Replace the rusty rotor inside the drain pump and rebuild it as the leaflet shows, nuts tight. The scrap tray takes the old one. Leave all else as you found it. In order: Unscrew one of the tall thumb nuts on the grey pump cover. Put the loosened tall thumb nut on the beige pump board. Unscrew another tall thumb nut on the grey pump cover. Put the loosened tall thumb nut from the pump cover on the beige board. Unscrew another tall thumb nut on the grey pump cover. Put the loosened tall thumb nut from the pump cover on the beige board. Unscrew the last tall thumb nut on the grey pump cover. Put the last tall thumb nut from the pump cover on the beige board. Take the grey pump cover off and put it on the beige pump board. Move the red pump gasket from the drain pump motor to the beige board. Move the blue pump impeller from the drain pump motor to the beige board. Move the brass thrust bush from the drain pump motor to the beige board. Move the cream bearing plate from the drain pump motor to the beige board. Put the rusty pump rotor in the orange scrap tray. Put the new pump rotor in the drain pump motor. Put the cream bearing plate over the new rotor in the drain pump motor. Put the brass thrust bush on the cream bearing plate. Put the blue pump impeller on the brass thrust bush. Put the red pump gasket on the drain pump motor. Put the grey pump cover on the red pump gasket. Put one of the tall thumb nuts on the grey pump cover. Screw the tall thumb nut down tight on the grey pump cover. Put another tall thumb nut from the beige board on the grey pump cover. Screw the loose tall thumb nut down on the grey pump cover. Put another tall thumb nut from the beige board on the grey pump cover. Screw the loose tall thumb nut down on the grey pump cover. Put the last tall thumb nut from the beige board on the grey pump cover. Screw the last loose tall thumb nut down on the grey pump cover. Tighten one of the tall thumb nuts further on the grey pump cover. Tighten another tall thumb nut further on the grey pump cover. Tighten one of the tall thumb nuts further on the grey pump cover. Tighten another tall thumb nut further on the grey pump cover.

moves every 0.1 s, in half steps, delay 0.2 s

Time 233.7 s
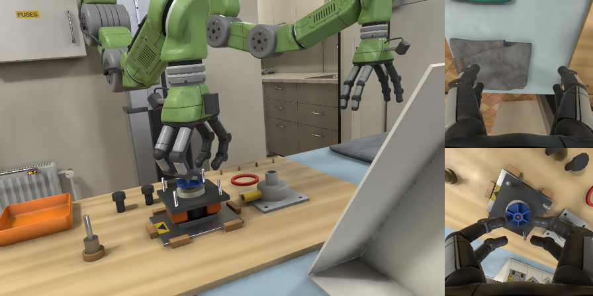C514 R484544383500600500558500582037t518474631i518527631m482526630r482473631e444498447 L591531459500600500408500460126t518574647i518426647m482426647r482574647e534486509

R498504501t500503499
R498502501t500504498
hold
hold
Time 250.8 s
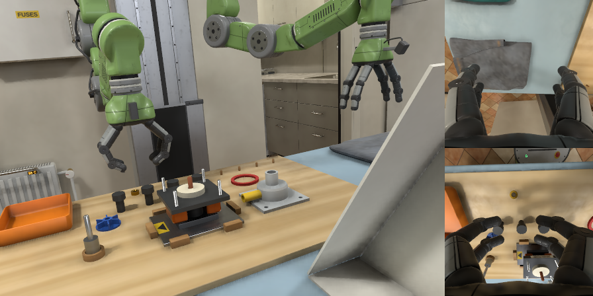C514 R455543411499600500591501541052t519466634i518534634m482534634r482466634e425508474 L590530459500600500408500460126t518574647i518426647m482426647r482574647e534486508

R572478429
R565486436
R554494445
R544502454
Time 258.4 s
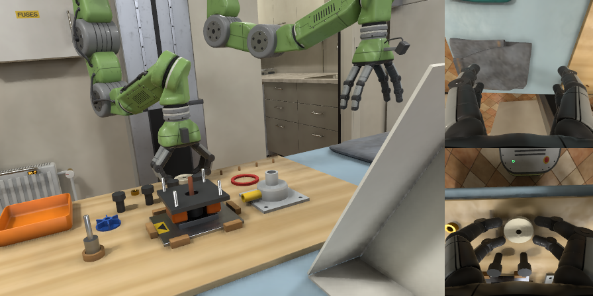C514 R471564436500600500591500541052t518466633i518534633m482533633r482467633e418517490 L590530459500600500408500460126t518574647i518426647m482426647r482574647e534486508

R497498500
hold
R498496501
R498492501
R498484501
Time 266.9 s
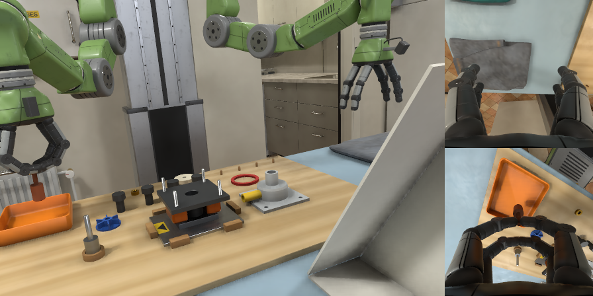C514 R410539392501600500563500578002t518491631i518510631m482505629r482495629e415501465 L590530459500600500408500460126t518574647i518426647m482426647r482574647e534486508

hold
R498498501500500503500
hold
R500502503
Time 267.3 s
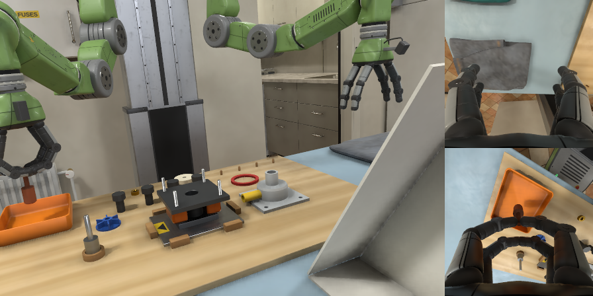C514 R407539393500600500563500578002t518491631i518510631m482505629r482495629e414501465 L590530459500600500408500460126t518574647i518426647m482426647r482574647e534486508

R500516503
R500530500
R500534500
R498530501
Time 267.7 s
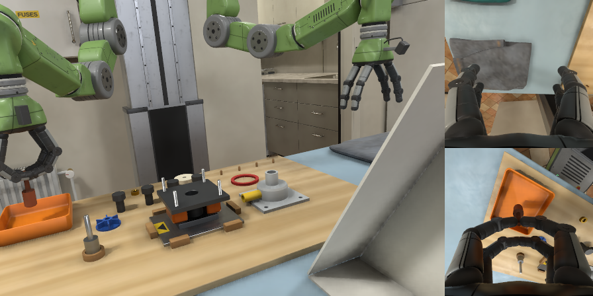C514 R407543393499600500563500578002t518491631i518510631m482505629r482495629e414503466 L590530459500600500408500460126t518574647i518426647m482426647r482574647e534486508

R500522503
R500516503
R500510503
R498506504
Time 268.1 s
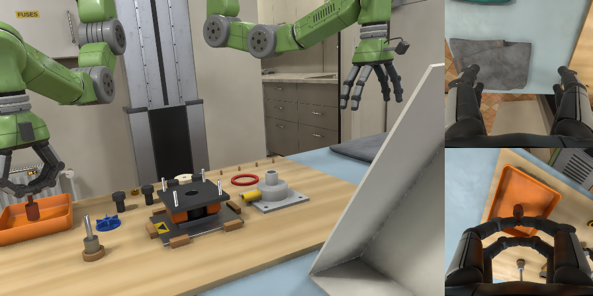C514 R407549393499600500563500578002t518491631i518510631m482505629r482495629e414506467 L590530459500600500408500460126t518574647i518426647m482426647r482574647e534486508

R498504501
R498502501
hold
R500500503
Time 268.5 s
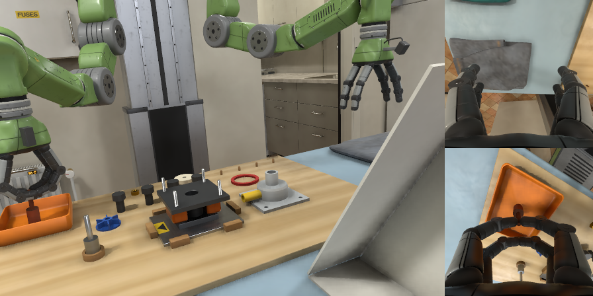C514 R407550393499600500563501578002t518491631i518510631m482505629r482495629e414506467 L590530459500600500408500460126t518574647i518426647m482426647r482574647e534486508

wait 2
Rt500508495i500486492m500489493r500512493
Rt500499500i500499500m500499500r500501500
Ri500501500m500501500r500499500
Rt500498500i500502500m500501500r500499500
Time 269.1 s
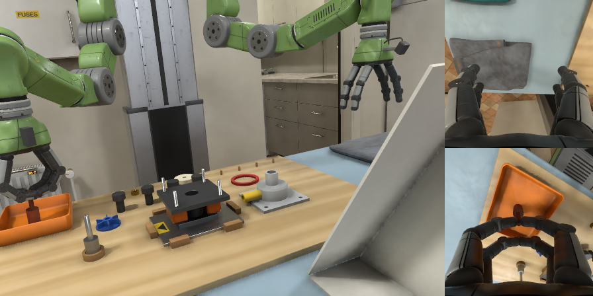C514 R407550393499600500563501578002t518491631i518509631m482505629r482495629e414506467 L590530459500600500408500460126t518574647i518426647m482426647r482574647e534486508

Rt500498500i500503500m500502499r500498499
Rt500497500i500503500
Rt500492500i500508500m500509500r500491500
Rt500490500i500509500m500513501r500487501
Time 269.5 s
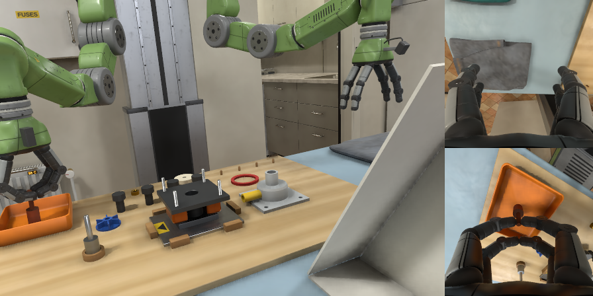C514 R407550393499600500563500578007t518489631i518512631m482507629r482492630e414506467 L590530459500600500408500460126t518574647i518426647m482426647r482574647e534486508

hold
Ri500504499
hold
hold
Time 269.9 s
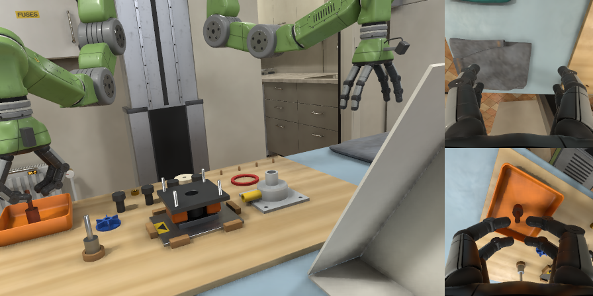C514 R407550393499600500563501578026t518479631i518521631m482520630r482480630e414506467 L590530459500600500408500460126t518574647i518426647m482426647r482574647e534486508

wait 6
R500496503
R500494503
R498488501
R498480501
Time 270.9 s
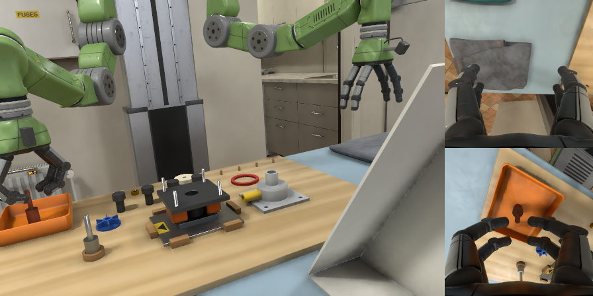C514 R407550393499600500563500578027t518478631i518521630m482521630r482479630e414506467 L590530459500600500408500460126t518574647i518426647m482426647r482574647e534486508

R498472501
R500464503
R508466494
R527474479
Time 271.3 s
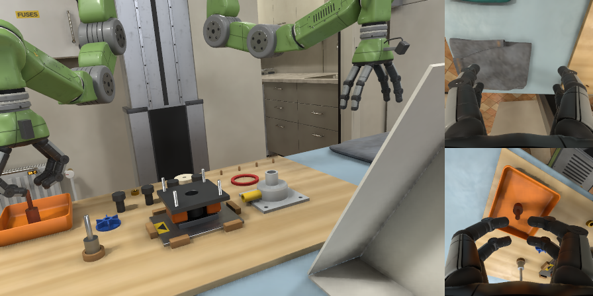C514 R407545393499600500563501578027t518478631i518521630m482521630r482479630e414504466 L590530459500600500408500460126t518574647i518426647m482426647r482574647e534486508

R548484461
R569494446
R581500435
R587502429499500498500
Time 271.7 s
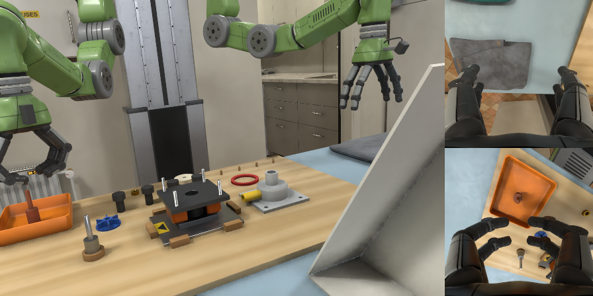C514 R415541386499600500563501578027t518478631i518521630m482521630r482479630e417501458 L590530459500600500408500460126t518574647i518426647m482426647r482574647e534486508

R585500433
R576500441
R564500452
R553500460
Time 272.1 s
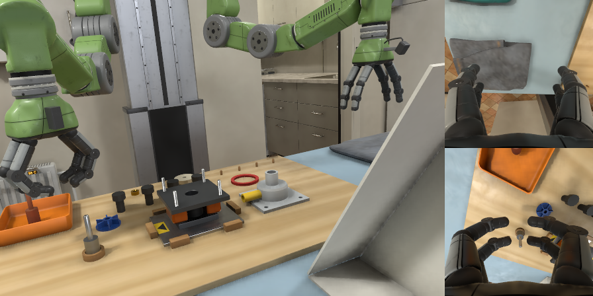C514 R434541371499600501563500578027t518478631i518521630m482521630r482479630e424496443 L590531459500600500408500460126t518574647i518426647m482426647r482574647e534486509

R538502468
R528506478
R515506487
R505502497
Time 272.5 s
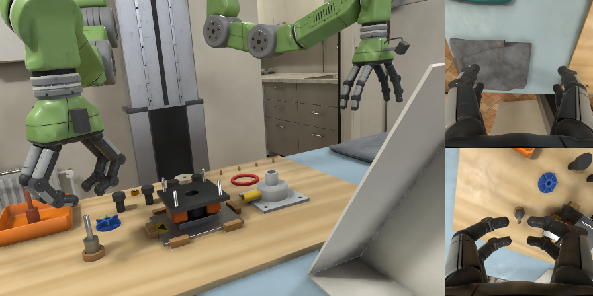C514 R444542362499600501563500578027t518478631i518521630m482521630r482479630e429492436 L590530459500600500408500460126t518574647i518426647m482426647r482574647e534486509

hold
hold
R500514500t500504499i500498500m500498500r500503500
R503528498i500497499m500497499r500503499
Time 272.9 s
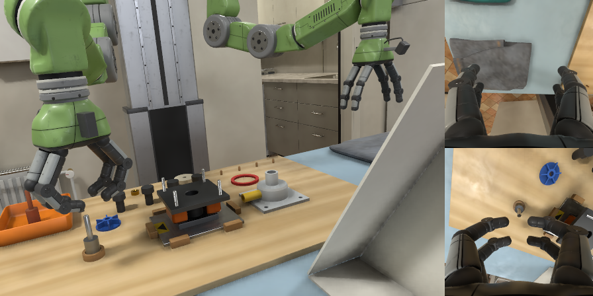C514 R446543361500600500563500578027t518478631i518521630m482521630r482479630e429492436 L590530459500600500408500460126t518574647i518426647m482426647r482574647e534486509

R504528499t500508497i500491496m500491496r500509496
R501522502t500500499i500499500m500499500r500501500
R500518503t500503499i500494498m500494498r500507498
R498512504t500498502i500502503m500503503r500497503
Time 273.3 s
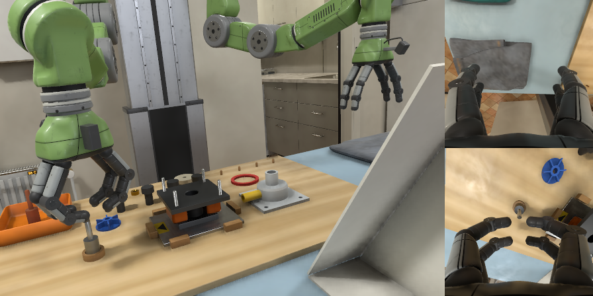C514 R447548361500600500563500578016t518484629i518516628m482516628r482484629e430492436 L590531459500600500408500460126t518574647i518426647m482426647r482574647e534486509

R498506504i500502502r500497502
R498504504r500496502
R498502501
hold
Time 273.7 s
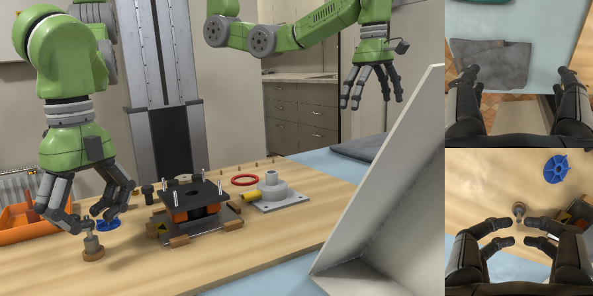C514 R447551361500600500563500578019t518483631i518517631m482517631r482483631e429493436 L590530459500600500408500460126t518574647i518426647m482426647r482574647e534486509

hold
hold
R500498503t500506500i500495500m500495500r500505500
hold
Rt500506500i500495500m500495500r500505500
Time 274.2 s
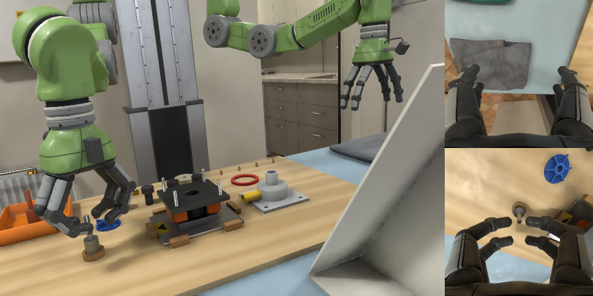C514 R447551361500600500563500578019t518483631i518518631m482518631r482482631e429493436 L590530459500600500408500460126t518574647i518426647m482426647r482574647e534486509

Rt500504500i500495500m500495500r500505500
Ri500495500m500495500r500505500
Rt500503500i500495500m500495500r500505500
Rt500498500i500500499m500495500r500505500
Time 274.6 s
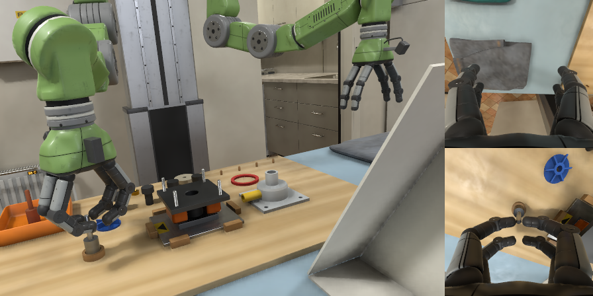C514 R447551361500600500563500578006t518489631i518512631m482512631r482488631e429493436 L590530459500600500408500460126t518574647i518426647m482426647r482574647e534486509

Rt500498499m500495500r500505500
Rt500506496i500490494m500492495r500508495
Rt500513492i500481488m500484488r500516488
Rt500517488i500475482m500478481r500522481
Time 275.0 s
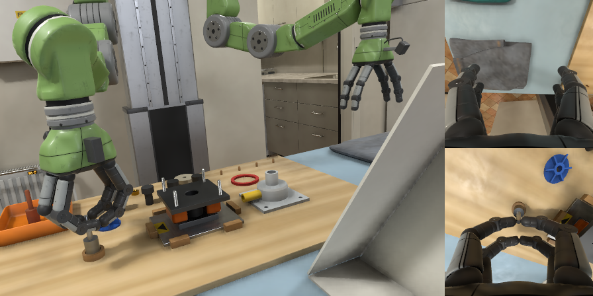C514 R447551361500600500563500578007t518488631i518511631m482507631r482493631e429493436 L590530459500600500408500460126t518574647i518426647m482426647r482574647e534486509

Rt500516489i500476483m500479483r500521483
Rm500478483
Rm500479484
hold
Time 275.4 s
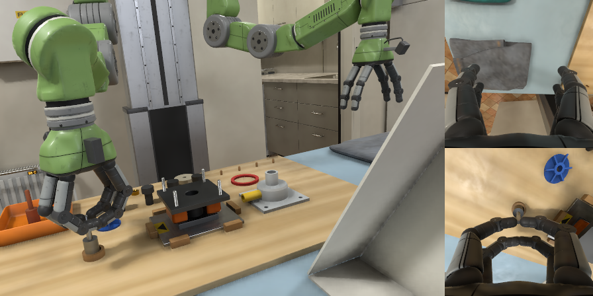C514 R447551361500600500563500578002t518491630i518509630m482505629r482495629e429493436 L590530459500600500408500460126t518574647i518426647m482426647r482574647e534486509

hold
R498494501
R498490501
R498486501
R500482503
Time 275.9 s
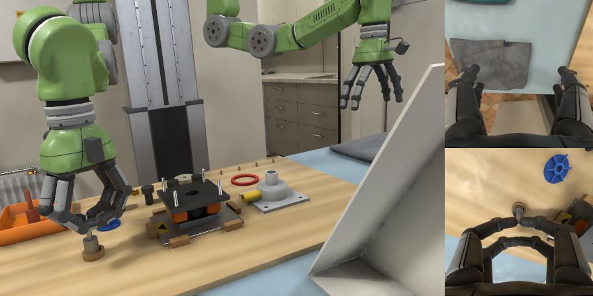C514 R447551361500600500563500578002t518491630i518509630m482505629r482495629e429493436 L590530459500600500408500460126t518574647i518426647m482426647r482574647e534486509

R500476503
R506472508
R518466514
R535452522
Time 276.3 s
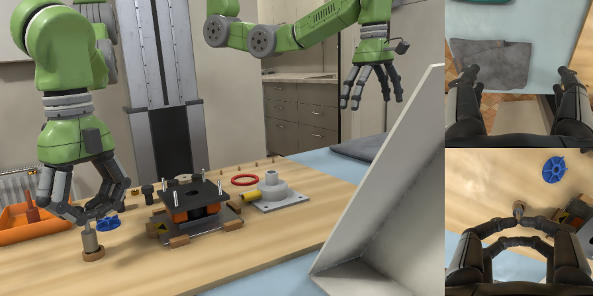C514 R447547361500600500563500578002t518491630i518509630m482505629r482495629e430492436 L590530459500600500408500460126t518574647i518426647m482426647r482574647e534486509

R551436530
R567430539
R579434549
R587452553
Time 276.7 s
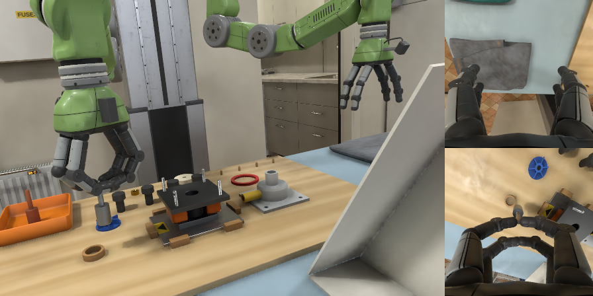C514 R456535366500600499563501578002t518491630i518509630m482505629r482495629e434491439 L590530459500600500408500460126t518574647i518426647m482426647r482574647e534486509

R588478555
R579500549
R566508541
R544516530
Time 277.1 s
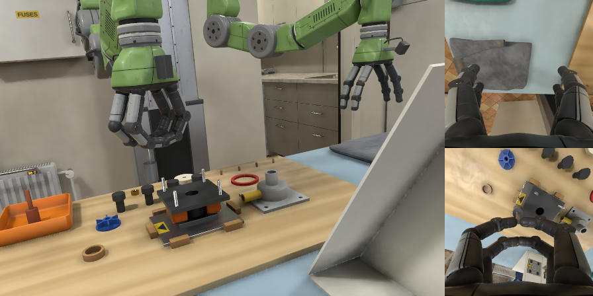C514 R475528377499600499563501578002t518491630i518509630m482505629r482495629e443490443 L590531459500600500408500460126t518574647i518426647m482426647r482574647e534486509

R522526517
R507528507
R500522503
R497514502
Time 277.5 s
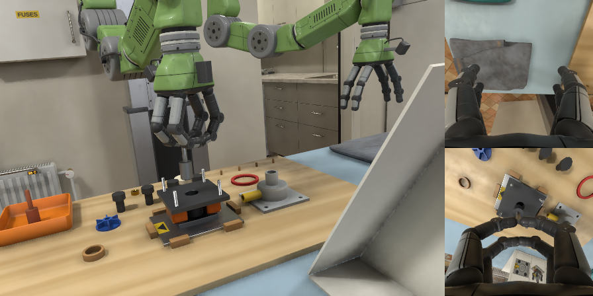C514 R484532382499600500563501578002t518491630i518509630m482505629r482495629e445492446 L591531459500600500408500460126t518574647i518426647m482426647r482574647e534486509

R497508502
hold
R498500501
hold
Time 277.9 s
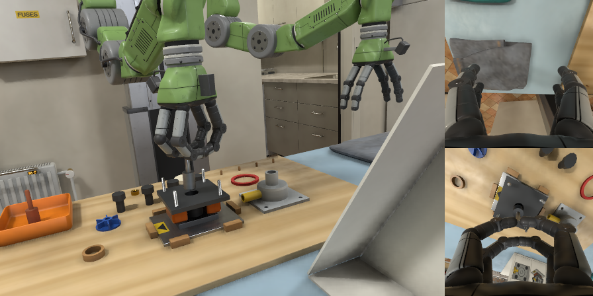C514 R484536382500600500563500578002t518491630i518509630m482505629r482495629e445493446 L590531459500600500408500460126t518574647i518426647m482426647r482574647e534486509

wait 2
R498498504
R499500506
R499504506
R498506504
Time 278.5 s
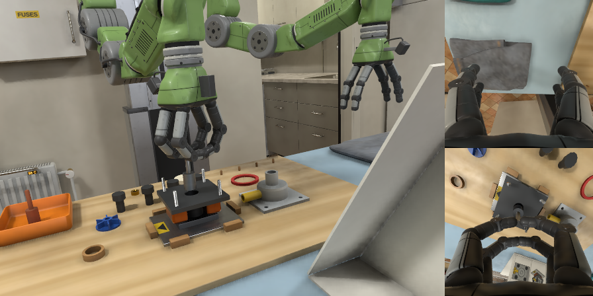C514 R484536383500600500563500578002t518491630i518509630m482505629r482495629e445494446 L590531459500600500408500460126t518574647i518426647m482426647r482574647e534486509

R497508502
R498510501
R498510501
R497510502
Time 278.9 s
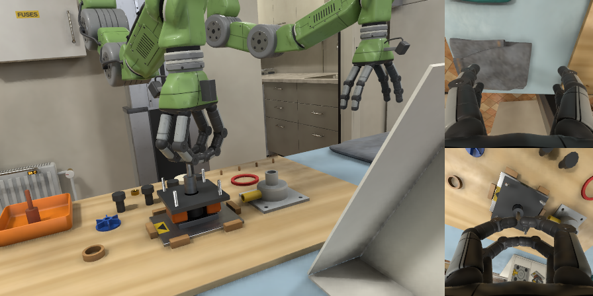C514 R484538383500600500563500578002t518491630i518509630m482505629r482495629e445495447 L590531459500600500408500460126t518574647i518426647m482426647r482574647e534486509

R497516502
R497520502
R498522501
R498522501i499475481
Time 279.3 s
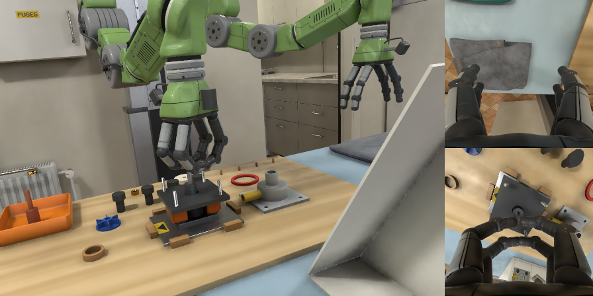C514 R484542383500600500563500578002t518491630i518509630m482505629r482495629e444496447 L590531459500600500408500460126t518574647i518426647m482426647r482574647e534486509

R498520501
R497516502
R496510501
hold
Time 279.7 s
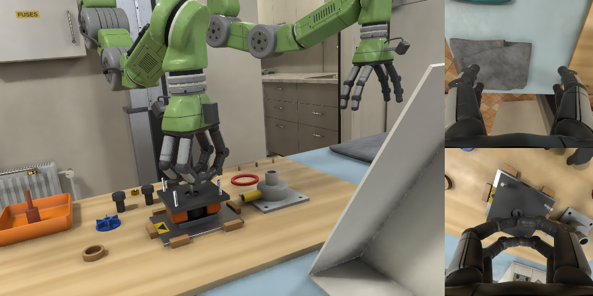C514 R484547383500600500563500578002t518491630i518509630m482505629r482495629e444497448 L591531459500600500408500460126t518574647i518426647m482426647r482574647e534486509

R498500501
hold
hold
Rt500512492i499481487m500484489r500516489
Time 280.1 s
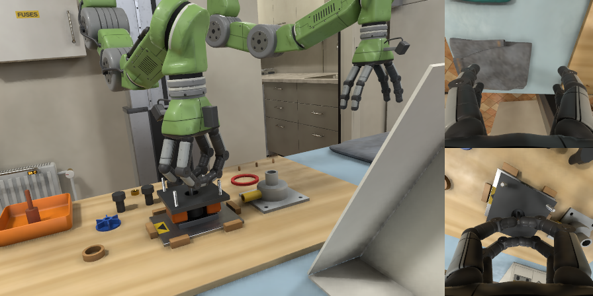C514 R484547383500600500563500578002t518491630i518509630m482505629r482495629e444497448 L590531459500600500408500460126t518574647i518426647m482426647r482574647e534486509

Rt500504498i500493497m500494497r500506497
Rt500499500i500500501m500500501r500500501
Rt500498500i500501500m500501500r500499500
Rt500498500i500502500m500501500r500498500
Rt500498500i500503500m500502499r500498499
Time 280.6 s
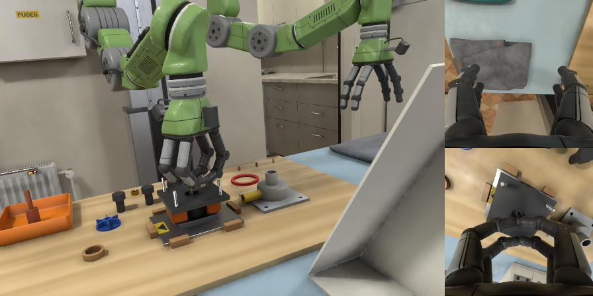C514 R484547383500600500563500578006t518489631i518510631m482507630r482493630e444497447 L590531459500600500408500460126t518574647i518426647m482426647r482574647e534486509

Rt500495499i500506499m500507499r500493499
Rt500489500i500511500m500513500r500488500
Rt500491500i500509500r500488501
Rt500495500
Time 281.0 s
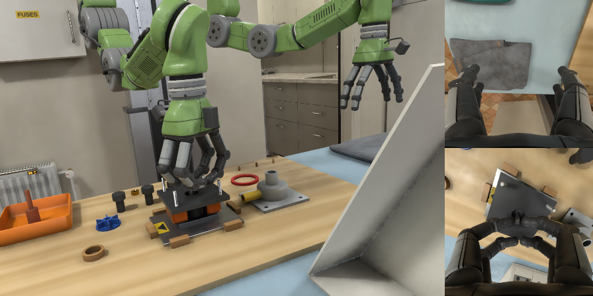C514 R484548383500600500563500578016t518483630i518515630m482513629r482488629e444497448 L591531459500600500408500460126t518574647i518426647m482426647r482574647e534486509

Rm500504501
hold
hold
hold
hold
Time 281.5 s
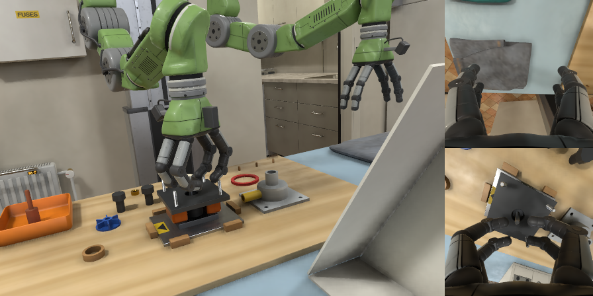C514 R484547383500600500563500578027t518478630i518521631m482521631r482480630e444497448 L590531459500600500408500460126t518574647i518426647m482426647r482574647e534486509

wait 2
R497498502
R497496502
R498490501
R498484501
R498478501
R498472501
R498468501
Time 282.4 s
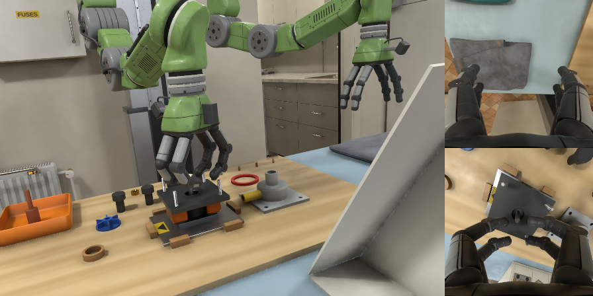C514 R484545383500600500563500578027t518478630i518521631m482521631r482480630e444497447 L590531459500600500408500460126t518574647i518426647m482426647r482574647e534486509

R497470502
R497480502
hold
hold
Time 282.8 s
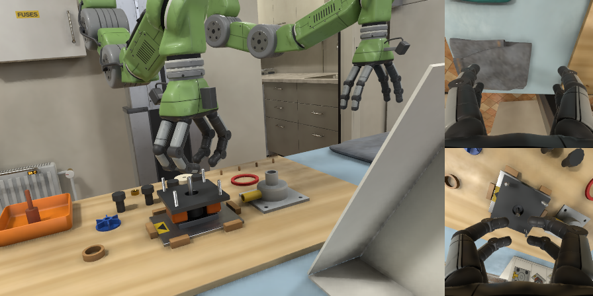C514 R484539383500600500563500578027t518478630i518521631m482521631r482480630e444495447 L590531459500600500408500460126t518574647i518426647m482426647r482574647e534486509

hold
R494494519t500499500i500502500m500502500r500497500
R489488540t500493501i500508500m500508500r500492501
R482490564t500488503i500513503m500513503r500487504
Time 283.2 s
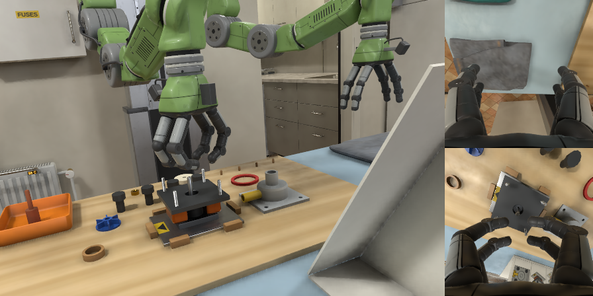C514 R484538384500600500563500578028t518478630i518522631m482521631r482479630e444495448 L591531459500600500408500460126t518574647i518426647m482426647r482574647e534486509

R477498585
R474506602
R472512608
R472526608
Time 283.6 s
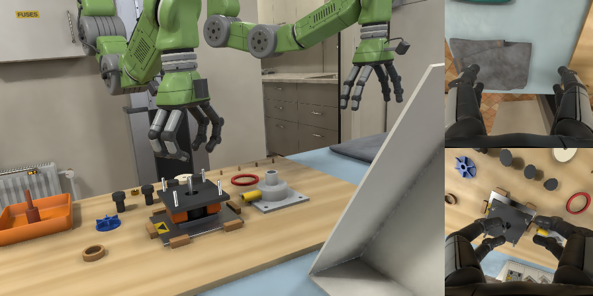C514 R479538401500600499563501578051t518467633i518533634m482533634r482467634e437502462 L590530459500600500408500460126t518574647i518426647m482426647r482574647e534486509

R474538602
R476540591
R481536580
R485532565
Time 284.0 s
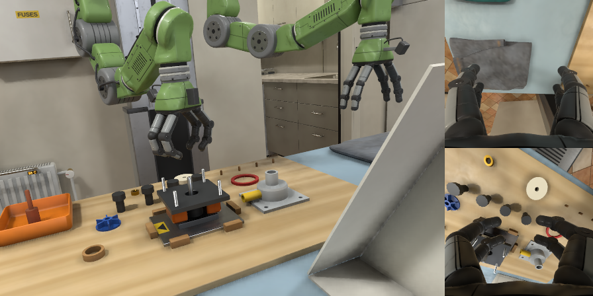C514 R474545423500600499563501578052t518466633i518534634m482534634r482466634e427509479 L590530459500600500408500460126t518574647i518426647m482426647r482574647e534486508

R486530549
R490528534
R492524523
R495514511
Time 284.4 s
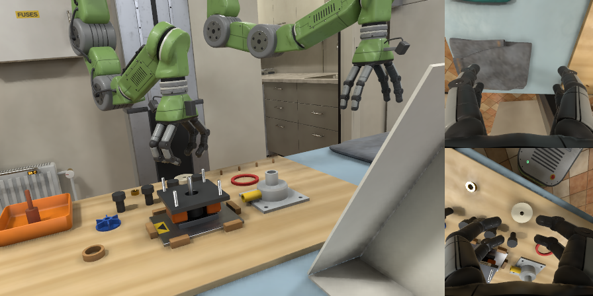C514 R471551434500600499563501578052t518466633i518534634m482534634r482466634e420512488 L590530459500600500408500460126t518574647i518426647m482426647r482574647e534486508

hold
hold
hold
hold
R497516502
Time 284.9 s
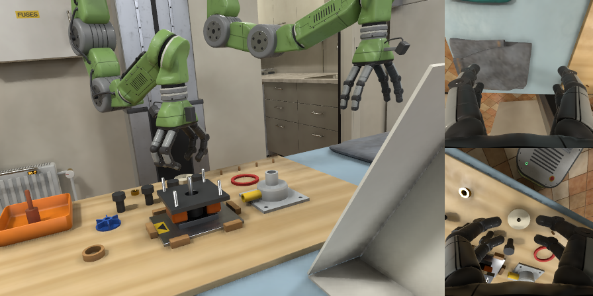C514 R471553436500600500563500578052t518466633i518534634m482534634r482466634e420513489 L590531459500600500408500460126t518574647i518426647m482426647r482574647e534486508

R498534504
R498536504
R498530501
R497524500
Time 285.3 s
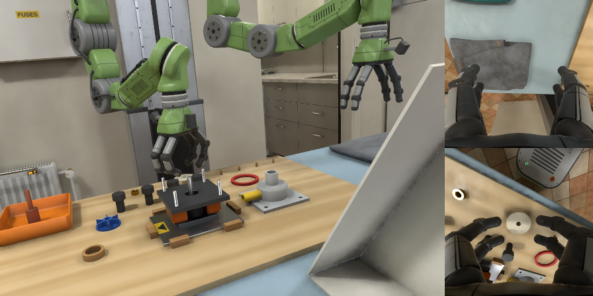C514 R471559436499600500563500578052t518466633i518534634m482534634r482466634e419514490 L590530459500600500408500460126t518574647i518426647m482426647r482574647e534486508

R498518501
R498510501
R497506502
hold
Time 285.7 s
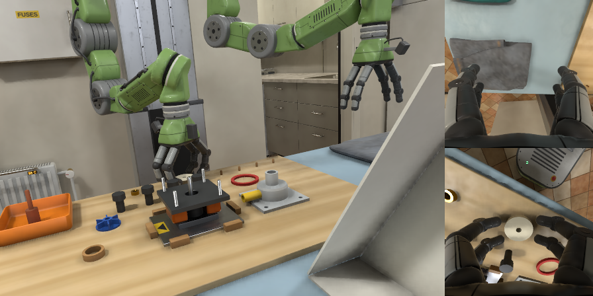C514 R471563436499600500563500578052t518466633i518534634m482534634r482466634e418515490 L590531459500600500408500460126t518574647i518426647m482426647r482574647e534486508

R498500501
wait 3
Rt500503498i500497497m500498497r500502497
Rt500506497i500495497m500495497r500504496
Rr500504497
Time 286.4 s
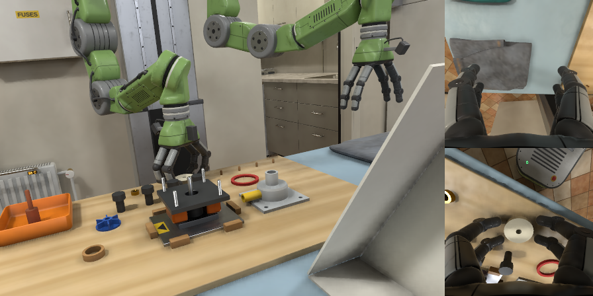C514 R471564436500600500563500578051t518467633i518534633m482533633r482467634e418515490 L590531459500600500408500460126t518574647i518426647m482426647r482574647e534486508

Rt500502499i500496499m500496499r500504499
Ri500495500m500495500r500505500
Rt500502500i500495500m500495500r500505500
Rt500507500i500495500m500495500r500505500
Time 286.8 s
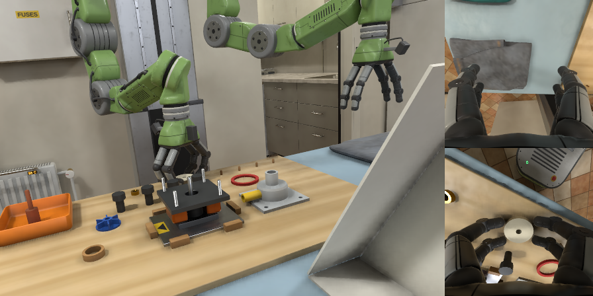C514 R471564436500600500563500578041t518471631i518528631m482528631r482472631e418515490 L590531459500600500408500460126t518574647i518426647m482426647r482574647e534486508

Rt500505500i500495500m500495500r500505500
Ri500495500m500495500r500502500
Rt500498499i500499499m500499499
Rt500503498i500491496m500491496r500509496
